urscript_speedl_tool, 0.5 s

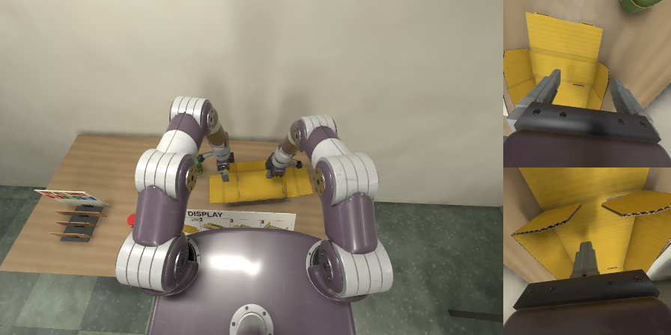R 83 865 461, -26 97 -3, 10 0 -100, 0. L -119 839 479, 1 100 -1, -9 1 100, 94. Base. Camera 915, 0 86 50, 100 0 0

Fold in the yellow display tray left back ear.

speedl(in_tool([0.009, 0.000, 0.052, 0.00, 0.00, 0.00]), a=5) # right
rq_move(255) # right
speedl(in_tool([0.022, 0.012, 0.068, 0.00, 0.00, 0.00]), a=5) # left
rq_move(0) # left
set_base([0.000, 0.000, 0.000])
